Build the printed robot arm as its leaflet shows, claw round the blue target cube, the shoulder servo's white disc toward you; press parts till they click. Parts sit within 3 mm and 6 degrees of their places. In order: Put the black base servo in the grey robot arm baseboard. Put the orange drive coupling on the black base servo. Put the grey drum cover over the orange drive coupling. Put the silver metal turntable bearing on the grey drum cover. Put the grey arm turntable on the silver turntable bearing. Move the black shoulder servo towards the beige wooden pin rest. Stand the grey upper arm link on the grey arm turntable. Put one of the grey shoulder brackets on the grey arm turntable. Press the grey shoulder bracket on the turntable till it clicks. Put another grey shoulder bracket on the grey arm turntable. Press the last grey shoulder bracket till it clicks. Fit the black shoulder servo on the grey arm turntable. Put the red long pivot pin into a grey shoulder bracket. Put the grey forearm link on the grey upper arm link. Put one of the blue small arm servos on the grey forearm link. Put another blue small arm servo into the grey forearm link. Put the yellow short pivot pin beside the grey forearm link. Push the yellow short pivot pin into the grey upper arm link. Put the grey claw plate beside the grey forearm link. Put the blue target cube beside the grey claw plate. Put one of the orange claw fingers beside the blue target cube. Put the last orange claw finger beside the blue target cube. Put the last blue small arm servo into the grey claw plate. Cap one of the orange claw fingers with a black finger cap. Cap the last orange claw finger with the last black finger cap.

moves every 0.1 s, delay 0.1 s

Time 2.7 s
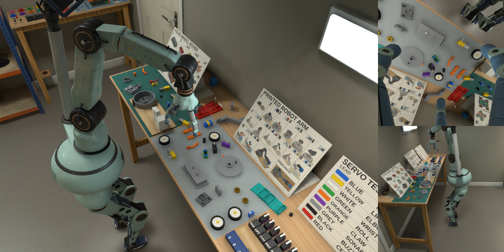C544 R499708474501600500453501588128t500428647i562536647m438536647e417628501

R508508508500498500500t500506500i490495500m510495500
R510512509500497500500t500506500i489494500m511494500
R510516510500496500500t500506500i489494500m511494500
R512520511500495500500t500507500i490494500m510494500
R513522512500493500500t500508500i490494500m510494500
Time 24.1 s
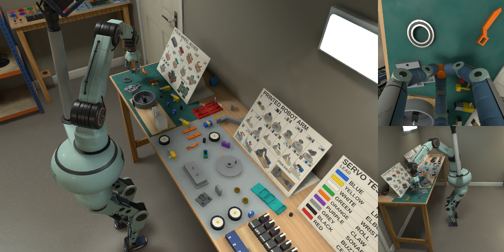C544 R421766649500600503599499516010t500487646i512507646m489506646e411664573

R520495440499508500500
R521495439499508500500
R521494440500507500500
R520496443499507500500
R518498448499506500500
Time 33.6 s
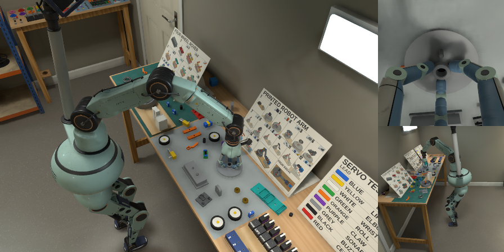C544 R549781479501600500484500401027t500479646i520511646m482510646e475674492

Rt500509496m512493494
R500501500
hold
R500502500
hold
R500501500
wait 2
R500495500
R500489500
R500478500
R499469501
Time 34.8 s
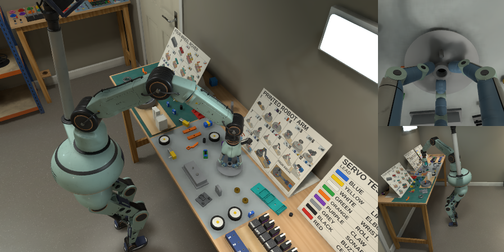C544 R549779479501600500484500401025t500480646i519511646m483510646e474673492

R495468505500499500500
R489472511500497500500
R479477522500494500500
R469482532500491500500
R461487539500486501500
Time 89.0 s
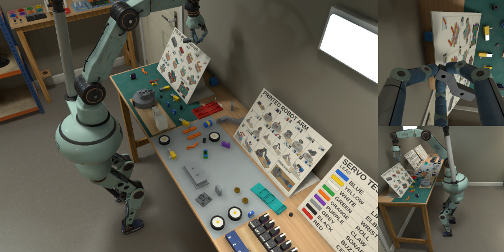C544 R515702625516598508401515507016t500486645i515508646m485508646e432645572

B478461500
B479461500
B480462500
B480463500
B480465500
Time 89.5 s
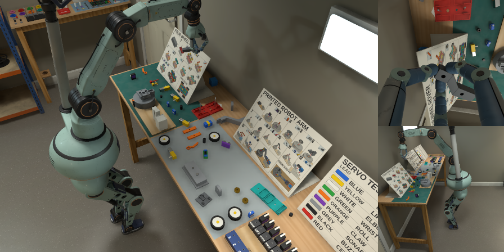C544 R515702601516598508401515507016t500486645i515508646m485508646e432645548

Rt500507497m518494490 B481466500
B483469500
B484472500
B486474500
B487476500
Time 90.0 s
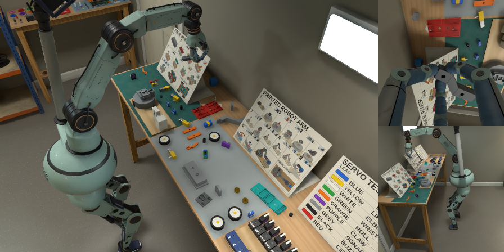C544 R515702580516598508401515507016t500486645i515508646m485508646e432645528

B489480500
B491484500
B493488500
R500500502 B495491500
B497495500
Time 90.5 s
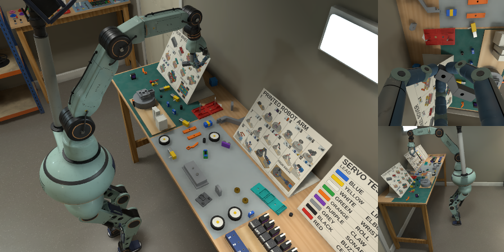C544 R514702569516598508401515507016t500486645i515508646m485508646e432645516

hold
hold
R497497502
R493494502500500499500
R483497505501498497500
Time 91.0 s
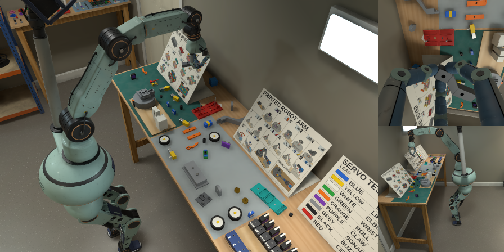C544 R514701568516598508401515507016t500486645i515508646m485508646e432645515

R473504509502496494500
R463513512504493488500
R457519513505491483500
R451524514505489478500t500506497i482495491
R449527515505488475500
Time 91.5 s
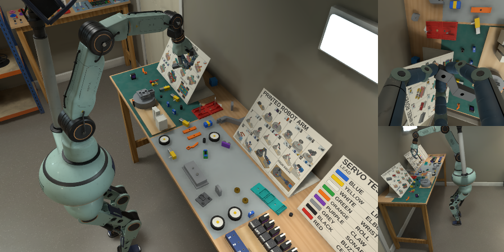C544 R499705574531594515405532499016t500487645i515508646m485508646e415634508

R454525514504488477500
R461521513503490481500
R466520511502492483500
R466520511501493483500
R465520512501493482500
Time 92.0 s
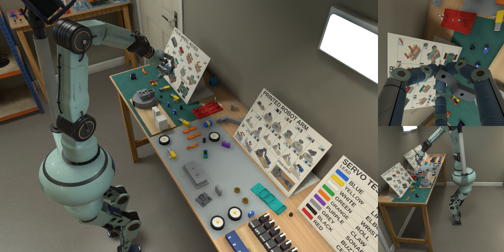C544 R477717582562574528427567486016t500487645i515508646m485508646e400628499

R465521513501493481500
R461523514501493478500
R456526516501494475500
R456526517501494476500
R460525515500495478500
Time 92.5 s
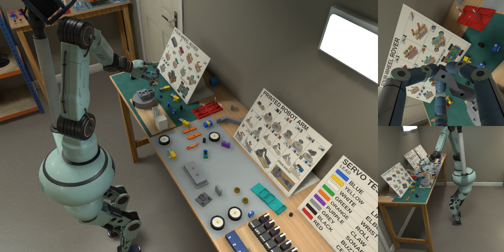C544 R457729589581546537459589478016t500487645i515508646m485508646e400631514

R470523511500497484500
R478522508500499490500
R487518504
R494513502500500498500
R498507501
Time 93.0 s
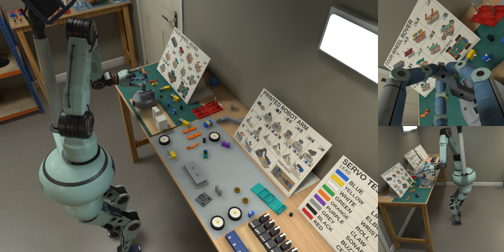C544 R441741595588525541484596476016t500487645i515508646m485508646e394644539

R500503500
Rm519495490
hold
hold
R500502500499499499500
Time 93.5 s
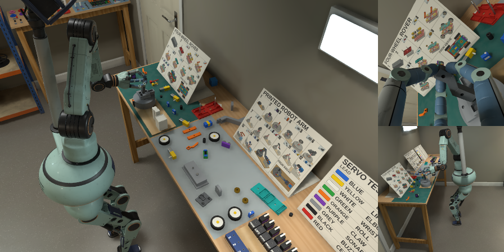C544 R441742595588524541485596476016t500487645i515508646m485509646e394646542

R500504501500499498500
R501504501500499498500
R501504501
R500503501501500500500
R500502502503500499500
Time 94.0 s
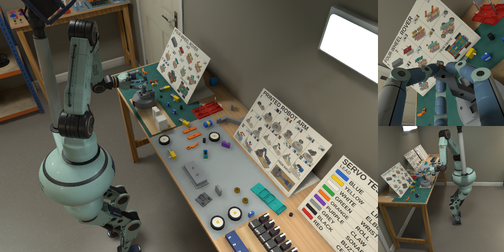C544 R441744596588522542487596475016t500487645i515508646m485509646e394648544

R499502499507500497500
R497502494511500496500
R496503491512500495500
R496504490512500495500
R497505491510500496500t500505497i482496491
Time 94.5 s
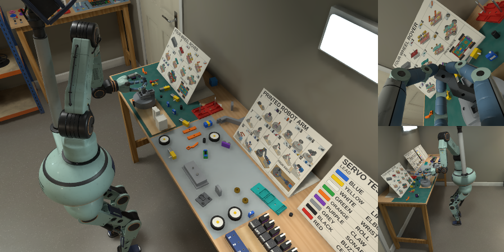C544 R440745594589511544493599489016t500487645i515508646m485509646e394653550

R498504493507500497500
hold
R500501499t500505498
R500500500501500500500
hold
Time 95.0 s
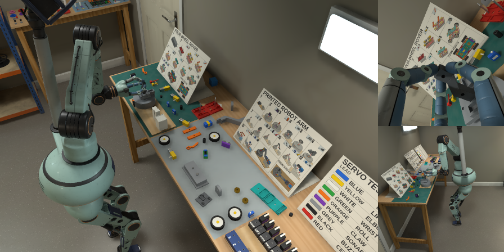C544 R439746591589503545497600500016t500486644i515508646m485509646e393659556

hold
hold
R500503500
R500506500
R500507500
R500507500m518494490
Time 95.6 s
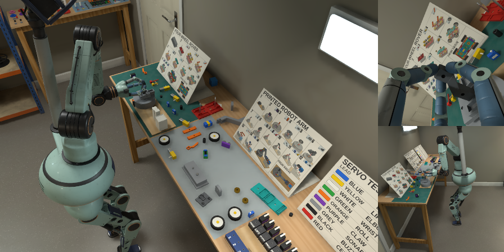C544 R439747591589502545497600501016t500486645i515508646m485508646e393660557

R500507500i481496491
R500507501i480497491m518496491
R500507501
Rt500510496i481499492
R499507501
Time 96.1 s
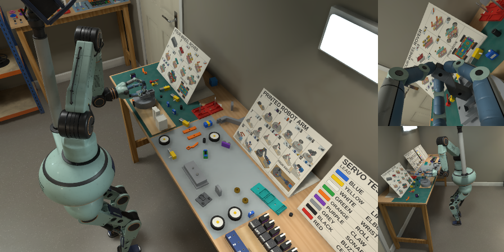C544 R439749591589501545498600502017t500482646i515504646m485504645e393662558

Rt500514494i484495492m515496493
R499507502
R500507502
R500507501
R500508501
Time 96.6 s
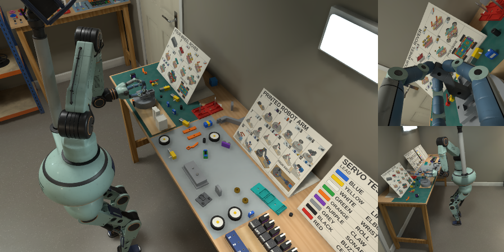C544 R439750591589501545498600502018t500480647i516502645m485502645e393663559

hold
hold
R501501501499500500500t500514494i487497493m512497494
R501502500499499500500t500506498i494500498m505500498
Rt500498500i501500500m499500500
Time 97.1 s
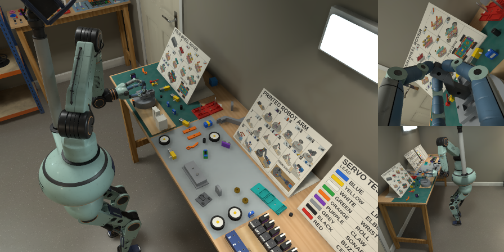C544 R439750591589500545499600502018t500480647i516501645m485502645e393663559

Rt500496501i503501500m498501500
Rt500495500i504502500m497502500
R500500500t500487499i513512500m487511500
R499496500t500477498i519517501m479519501
R498489499t500483499i516515501m483516501
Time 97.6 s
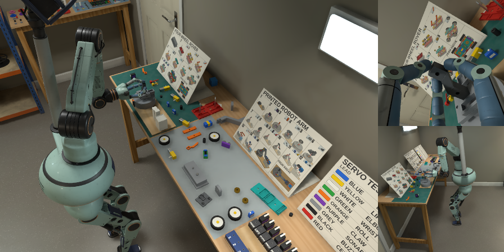C544 R439750591589501546499600501030t500472647i521504645m480504645e393664559

R496478497t500493500i510510501m490510501
R495468496t500501500
R501465494499502500500
R510467491499505500500i500501500m500501500
R524475483498509500500t500501500
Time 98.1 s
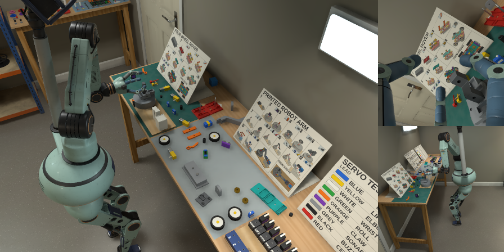C544 R438738589589501545498600501068t500457646i536520647m464520647e392651549

R536484475497513500500
R546493470495518500500
R550498467494523501500
R550503465493526503500
R549506462493528504500
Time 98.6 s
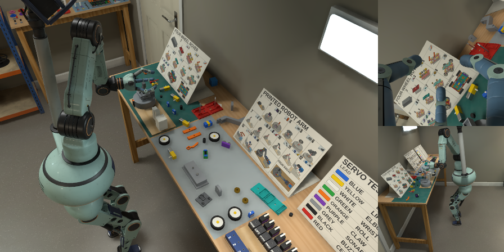C544 R458730574598504519497600494067t500458646i536521647m464521647e401644538

R545508460493529506500
R543510458494530507500
R539512455495530509500
R536514453496530510500
R532515450497531512500
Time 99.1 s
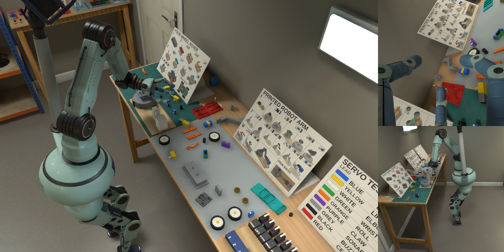C544 R481734550593515466480597489067t500458646i536521647m464521647e414646535

R529516448499532513500
R525517446502533515500
R523518445504533516500
R521520444508534518500
R520521444513535518500
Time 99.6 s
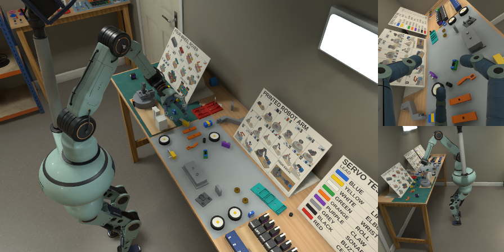C544 R495744520552535422454588509067t500458646i536521647m464521647e430651530

R519520448518533516500
R520518451521531513500
R522515457523527510500
R524512460524524506500
R530507457526522501500
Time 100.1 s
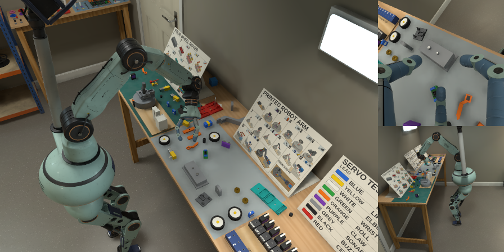C544 R504755493491569428454561564067t500458646i536521647m464521647e447656512

R535504453528521497500
R537501451528518493500
R538499450526516489500
R536497449522513486500
R533499449518510485500
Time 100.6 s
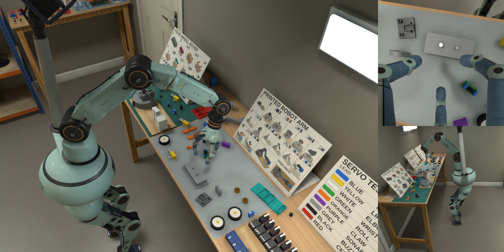C544 R519757471478593471484525595067t500458646i536521647m464521647e456660487

R528507452513508486500
R523515458509506489500
R515521472505503492500
R509524484503501495500
R504521494
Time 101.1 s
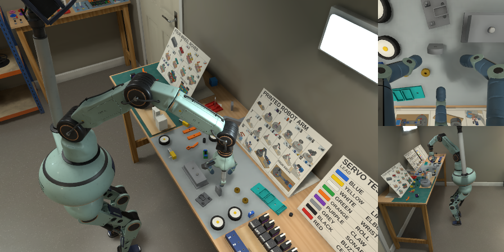C544 R536762445499600500503500600067t500458646i536521647m464521647e459666469

R501516498500501499500
R500508500
hold
hold
hold
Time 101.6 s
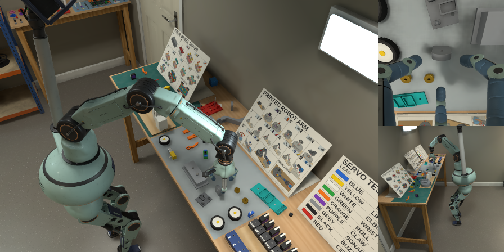C544 R537769444502600501504499600067t500458646i536521647m464521647e461669467

R499506500
R498512500499499501500
R499516500
R500517501
R500516500
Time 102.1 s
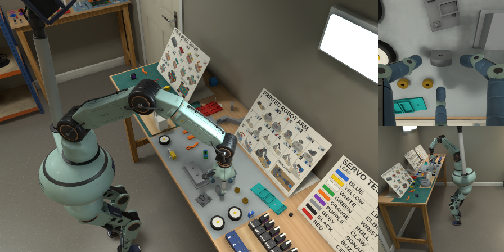C544 R537774444501600500503500600067t500458646i536521647m464521647e462671467

R499513500
R500509500
R500506500
hold
hold
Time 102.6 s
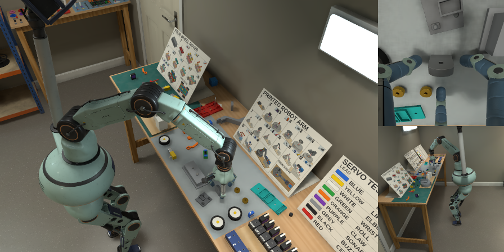C544 R536779444501600500503500600067t500458646i536521647m464521647e464674467

hold
Rt500507501i495498501
hold
Rt500507501i495497501
Rt500508500i494497500
Rt500509499i494496499
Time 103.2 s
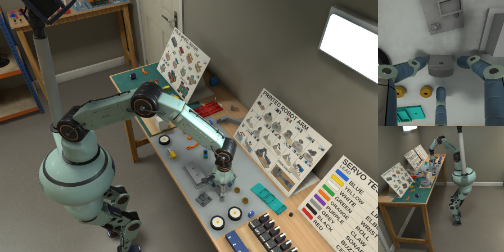C544 R536779444501600500503500600059t500466647i531518648m464521647e464674467

Rt500508499i494496499
Ri494496499
Rt500503500i495497500
Rt500504500i495497500
Rt500506499i495496499
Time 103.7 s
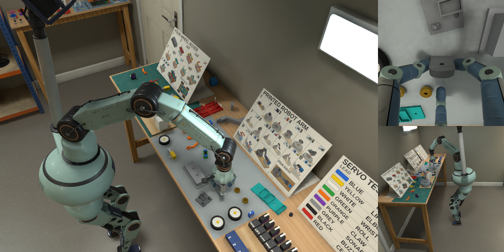C544 R536779444501600500503500600049t500473647i525515648m464521647e464674467

Rt500508498i494494498
Rt500508497i493493497
R500500501t500508497i494491497
R500495500t500508496i495490497
R500487500
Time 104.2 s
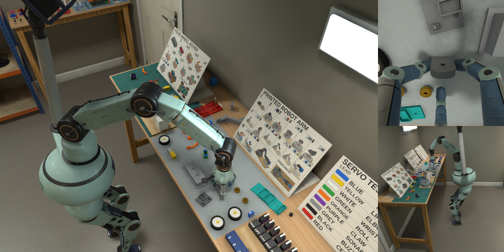C544 R536779444501600500503500600048t500476647i525516648m464521647e464674467

R500476500
R499466501
R495461507
R489462516
R480466529
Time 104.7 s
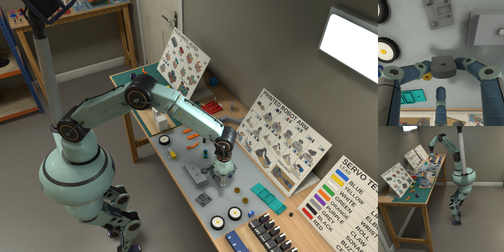C544 R535763446501600500503500600048t500477646i527515648m464521647e460666469

R472471540
R467477546
R465481549
R465485550
R464487552
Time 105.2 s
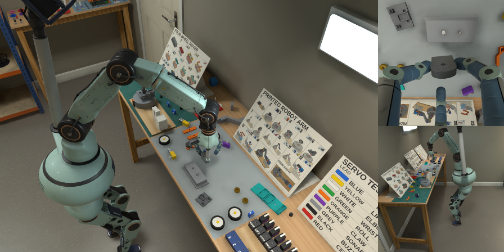C544 R519750469502600499503500600048t500477646i527515648m464521647e445648481

R465488551
R465488551
R465489551
R464489551
R464489551
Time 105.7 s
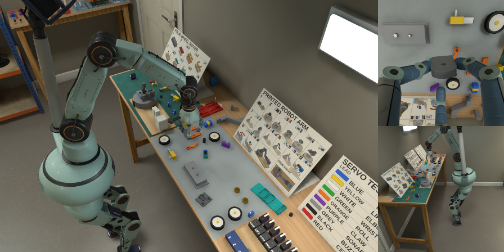C544 R501744497502600499503501600048t500477646i527515648m464521647e427636492

R464488551
R465488552
R465489551
R464489551
R464488552
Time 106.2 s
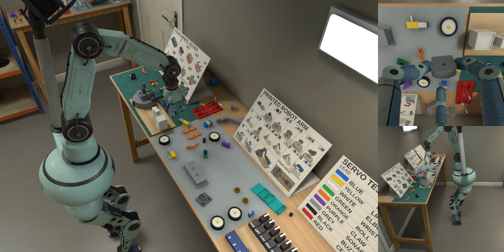C544 R482737525502600500503500600048t500477646i527515648m464521647e413631497

R465489552
R465490552
R464491552
R464492552
R463494553501499501500
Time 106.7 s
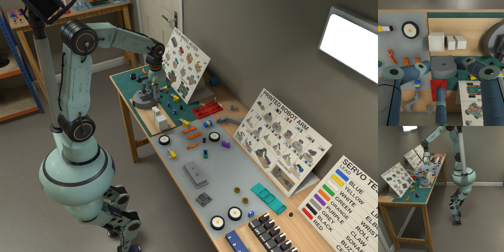C544 R463732553501600500503500600048t500477646i527515648m464521647e406629500

R464497554
R464502553
R464507552
R465516550
R469525545
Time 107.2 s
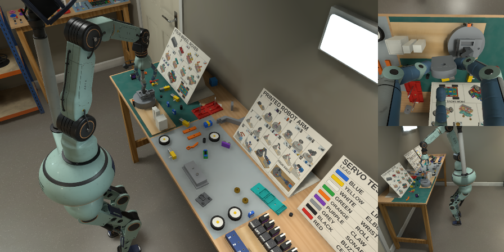C544 R444732581501600500502500600048t500477646i527515648m464521647e406632510

R478536533
R486543522
R495541512
R502534506
R504524502
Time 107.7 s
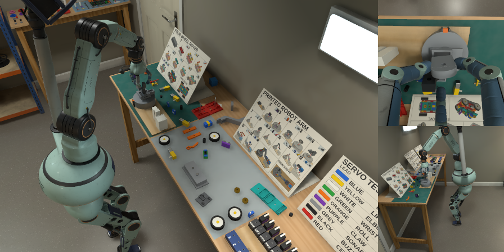C544 R436751594500600500502500600048t500477646i527515648m464521647e409639526

R503514502
R502506501501500500500
R501502500
hold
hold
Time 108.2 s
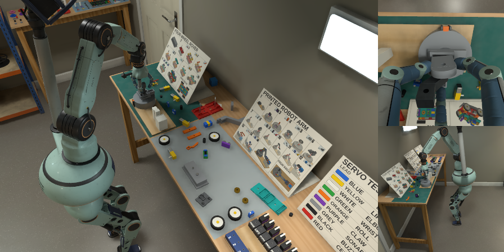C544 R437757595500600501502499600048t500477646i527515648m464521647e411642530

R502501500501505502500
R503502499502509504500
R503504499501507503500
R502505500
R501505501
